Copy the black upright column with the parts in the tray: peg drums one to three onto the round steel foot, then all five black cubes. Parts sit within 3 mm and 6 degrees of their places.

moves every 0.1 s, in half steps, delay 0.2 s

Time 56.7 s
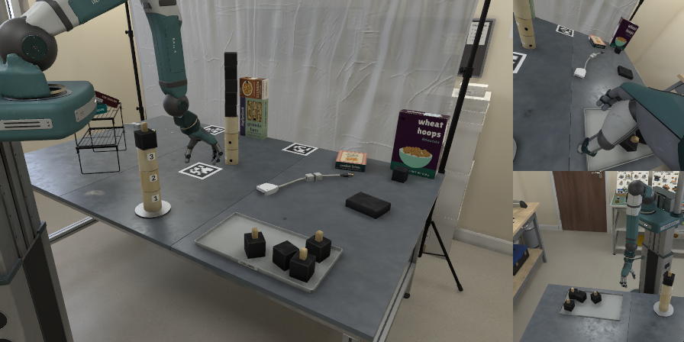C523 R455618546478596515591515539077t515501625i521592626m504592625e428476513

R580552437491506497500
R578552436491506497500
R576550437491506499500
R574550437493506498500
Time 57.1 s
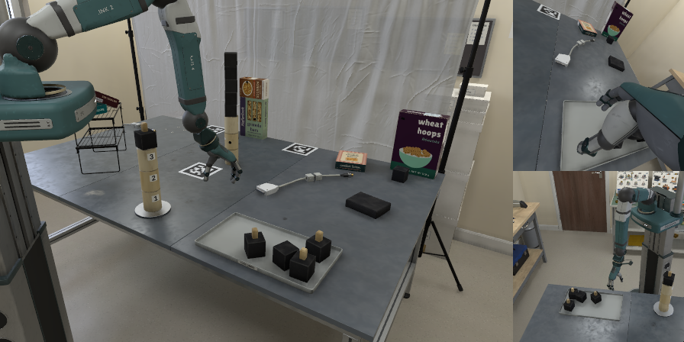C523 R470628535481598510593515534077t515501625i521592626m504592625e441486507

R571550434493508498500
R568548433493508498500
R560546440494506500500
R551540449496506499500
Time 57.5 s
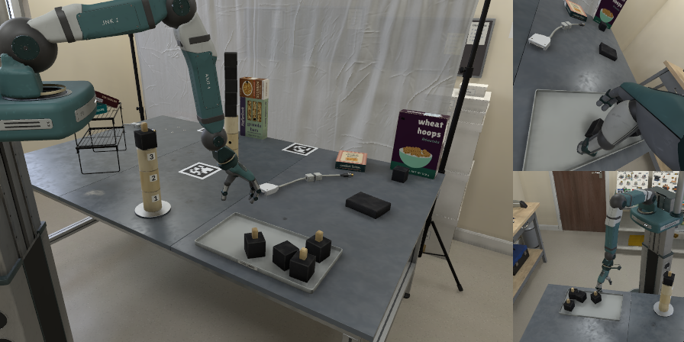C523 R487641520481598504595517527077t515501625i521592626m504592625e450498498

R541534459497504499500
R533530466497504499500
R527524472
R518520479499502498500
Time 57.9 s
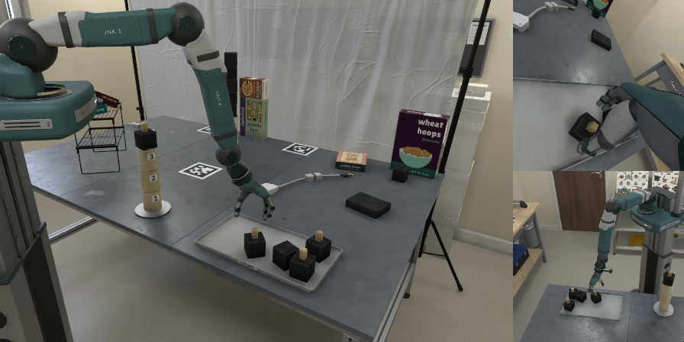C523 R498649510481598502596518523077t515501625i521592626m504592625e455508490

R509512489
hold
hold
R499504498t500499500m500499500
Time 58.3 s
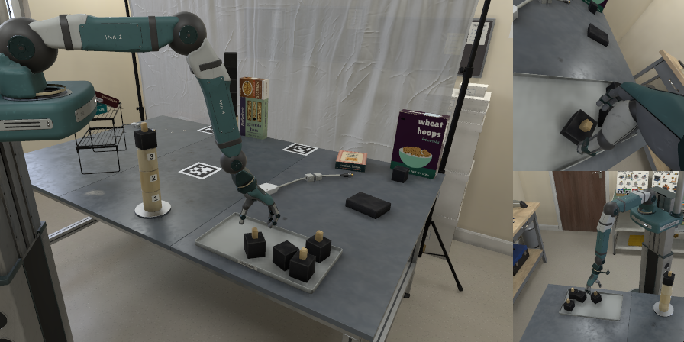C523 R501653507482598501596517522077t515501625i521592626m504592625e457513487

R500530500500498500500t500503500i500496500m500495500
R501560502498496501500
R501572502i500496500m500495500
R500570500t500503500i500496500m500495500
R500550500t500503500i500496500m500495500
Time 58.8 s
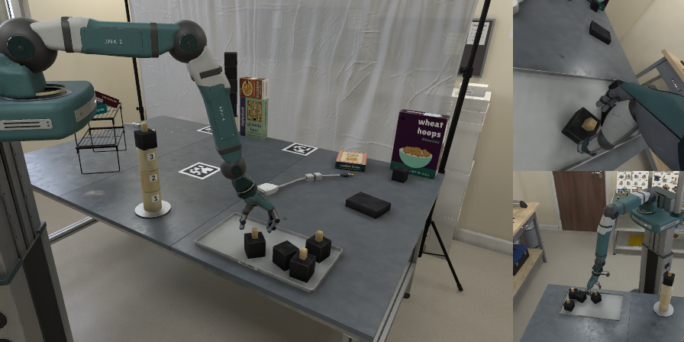C523 R501659507482598500596518523071t515503625i521590626m504588625e457519488

R500530500t500503500i500496500m500495500
R500516500t500503500i500496500m500495500
R499508498t500503500i500496500m500495500
Rt500503500i500496500m500495500
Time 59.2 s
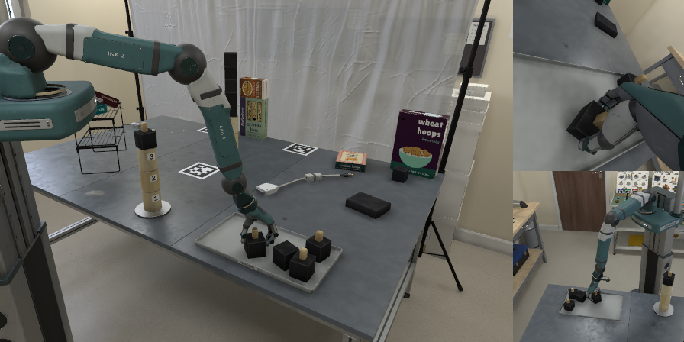C523 R501671507481598500596518523063t515506625i521585626m504583625e456531487

R497502499t500498500i500495500m500500499
Ri500495500
R500502500t500501500i500500499m500499500
Rt500507500i500499500m500498500
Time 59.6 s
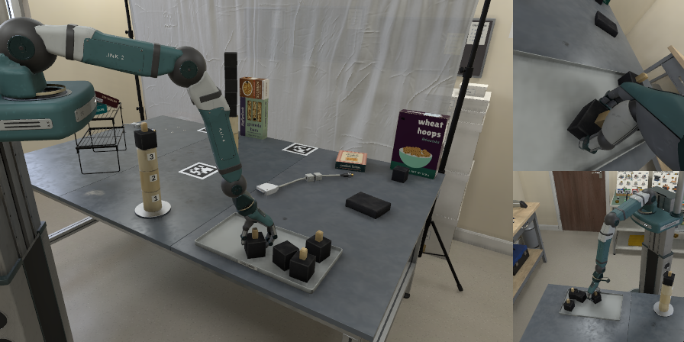C523 R501672507482598500596518523059t515506625i521580626m504580625e456532487

hold
R500500500502502499500m500498500
R495500504506512500500t500504500i500498500
R490502508511522503500
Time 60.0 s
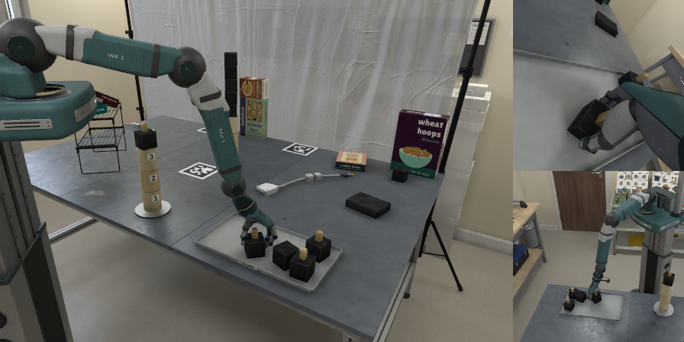C523 R501672507482598500596518523058t515507625i521580626m504580625e456532487

R488502508514526504500
R487502506515526501500
R490504501515528501500
R493504498515528501500
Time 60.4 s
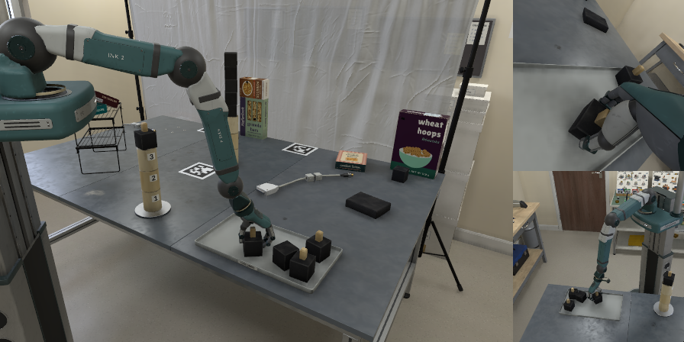C523 R499672508482598512598517509058t515507625i521580626m504580625e456532488

R497504497515526499500
R496504495516526499500
R496504495516528499500
R498504494516526499500
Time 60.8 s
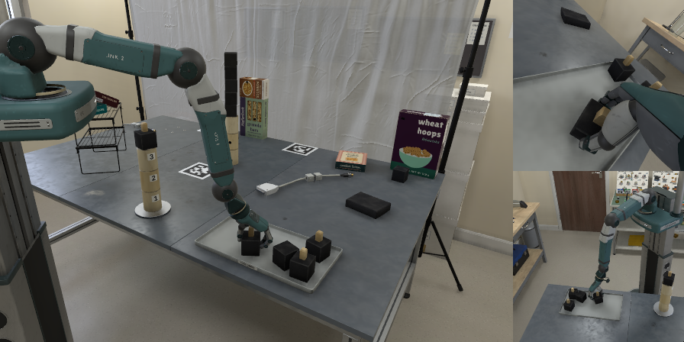C523 R498672509485596524598517493058t515507624i521579626m504580625e456533487

R498504494518526496500
R497502497518524496500
R497502497514518497500
R497498499509512497500
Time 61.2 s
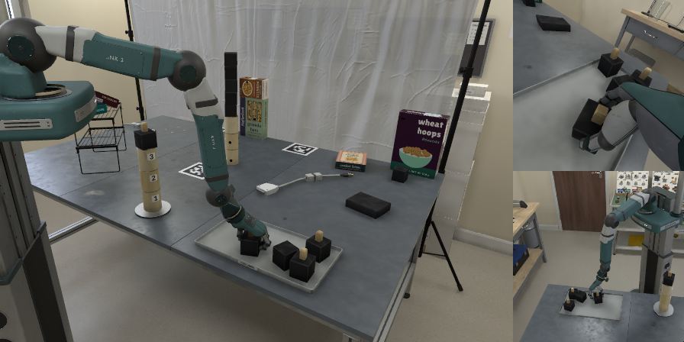C523 R498673508495591540595517474058t515506624i521579626m504580625e456534486

R499480498
R500456500
R497434503
R491420509500498500500
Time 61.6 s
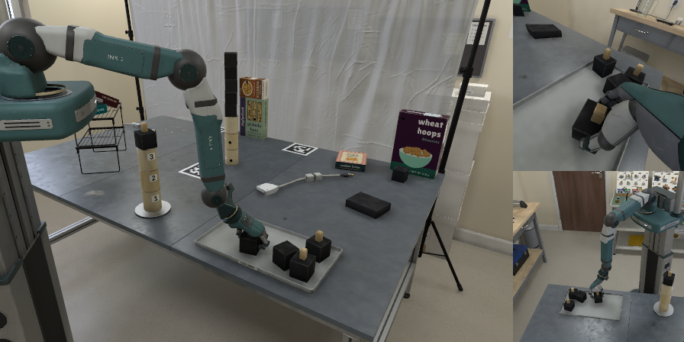C523 R498670508499589546593517468058t515507624i521579626m504580626e456534486

R480410521500494500500t501504500m500496499
R467408534498490501500
R454414545498486501500
R446422552498484501500
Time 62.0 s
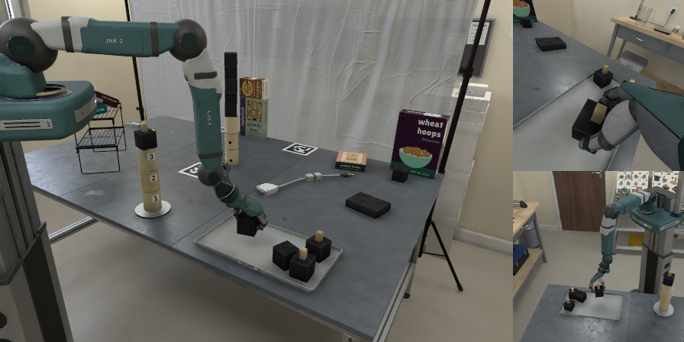C523 R495652511499589546594517470058t516507624i521579626m504580625e457517488

R439428558498482501500
R436434561498480501500
R432436563498478501500
R431438565500478500500
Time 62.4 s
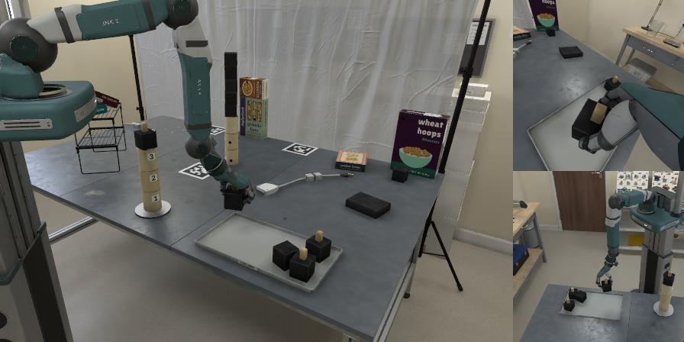C523 R483635521493589544597516482058t516507624i521579626m504580625e451499495

R429438566500478500500
R429438566501478502500
R427440564501476502500
R424440563498476501500
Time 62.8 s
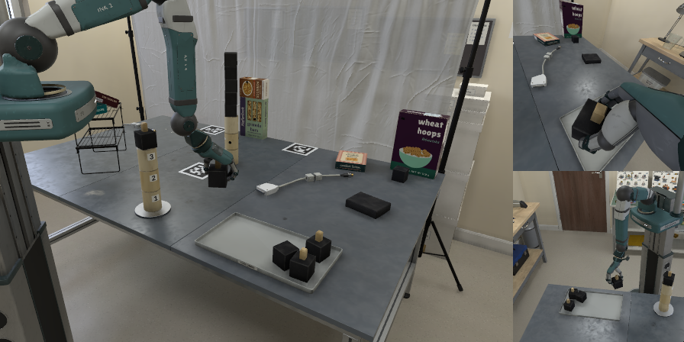C523 R468621534486590542599516498058t516507624i521579626m504580625e442485504

R424440563500476500500
R423440561500476500500
R422440556500476500500
R421440554500476500500
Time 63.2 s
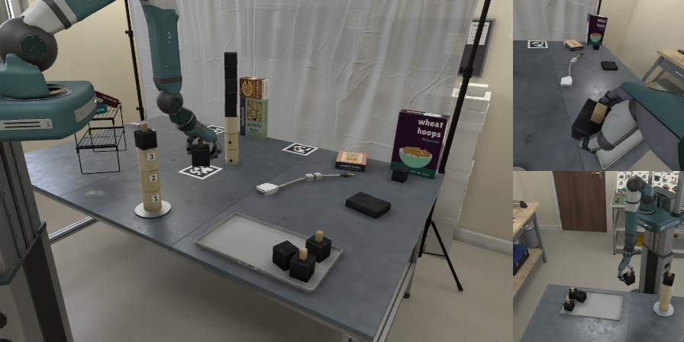C523 R452608546479590538597516516058t516507624i521579626m504580625e428472509

R421440554498474501500
R418440552498474501500t499504500
R418440550500476500500
R416442547500476500500
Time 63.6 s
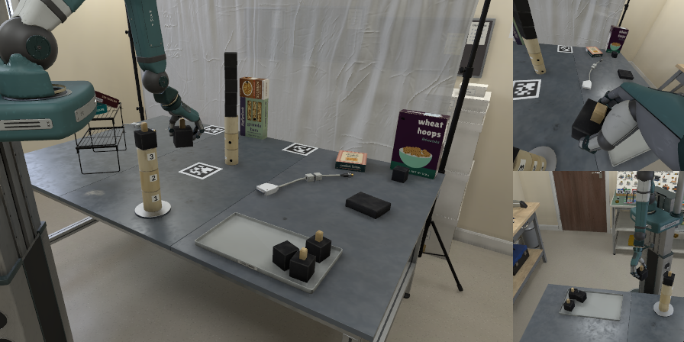C523 R436595557473591533593516533058t516507624i521579626m504580625e414460510

R416442547500476500500
R416444547500476500500
R420448545500478500500
R428456543500480500500
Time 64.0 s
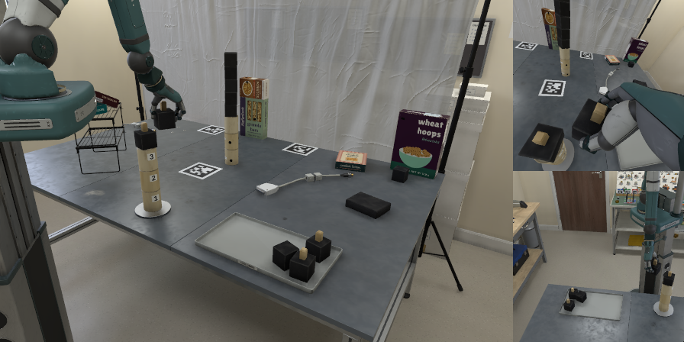C523 R419582566468591527586515549058t515507624i521579626m504580625e400450506

R436472536500482500500
R447488530500486500500
R459506522500490500500
R471520514500494500500
